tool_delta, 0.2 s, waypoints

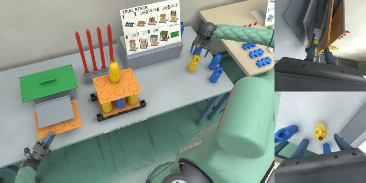R 471 1092 1007, 0 100 0, -91 0 42, 90. L -435 1182 436, 41 0 91, 0 -100 0, 30. Base. Camera 1997, 4 85 53, 100 -4 0

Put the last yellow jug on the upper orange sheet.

R502504518500500499460 L500500499499499499500 B500500500
